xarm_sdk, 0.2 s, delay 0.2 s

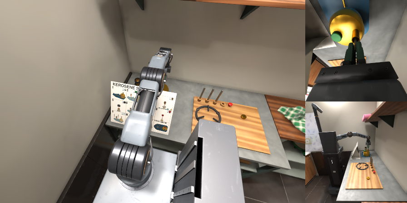R 75 -633 193, 0 0 -100, 2 -100 0, 7. Base. Head -75 52. Camera -41 94 836, 16 -59 -79, -97 -26 0
arm.set_servo_cartesian([75.0, -633.3, 193.4, -180.0, -0.1, 0.9])
arm.set_gripper_position(60)
base.move(0.0, 0.0, 0.0)
head.move(-74.9, 52.1)

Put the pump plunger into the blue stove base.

arm.set_servo_cartesian([76.1, -633.0, 193.3, -180.0, -0.1, 0.9])
arm.set_gripper_position(422)
base.move(0.1, 0.0, 0.0)
head.move(-74.8, 52.1)
